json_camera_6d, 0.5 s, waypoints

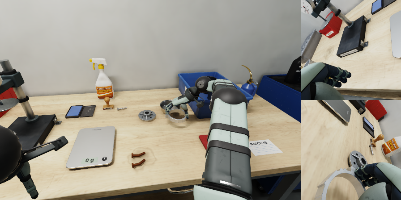R 133 76 762, 0 86 51, -95 -15 26, 81, tips 12 -12 102, 18 91 102, 4 90 105, -10 90 102. L -290 188 355, 0 86 50, 80 31 -52, 81, tips 13 10 103, 18 -89 104, 3 -89 105, -11 -90 102. Camera 513, 0 -86 -51
{"right": {"position": [0.133, 0.076, 0.762], "rotation": [-0.301, 0.486, -0.821, -0.954, -0.154, 0.258], "gripper": 0.081, "thumb": [0.012, -0.012, 0.102], "index": [0.018, 0.091, 0.102], "middle": [0.004, 0.090, 0.105], "ring": [-0.010, 0.090, 0.102]}, "left": {"position": [-0.290, 0.188, 0.355], "rotation": [0.606, -0.401, 0.687, 0.795, 0.306, -0.523], "gripper": 0.081, "thumb": [0.013, 0.010, 0.103], "index": [0.018, -0.089, 0.104], "middle": [0.003, -0.089, 0.105], "ring": [-0.011, -0.090, 0.102]}}

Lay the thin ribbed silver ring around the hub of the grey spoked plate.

{"right": {"position": [0.116, 0.055, 0.756], "rotation": [-0.318, 0.481, -0.817, -0.948, -0.162, 0.273], "gripper": 0.075, "thumb": [0.011, 0.007, 0.105], "index": [0.018, 0.079, 0.106], "middle": [0.003, 0.079, 0.106], "ring": [-0.009, 0.085, 0.103]}, "left": {"position": [-0.290, 0.187, 0.355], "rotation": [0.606, -0.403, 0.686, 0.795, 0.307, -0.523], "gripper": 0.081, "thumb": [0.013, 0.010, 0.103], "index": [0.018, -0.089, 0.104], "middle": [0.003, -0.089, 0.105], "ring": [-0.011, -0.090, 0.102]}}
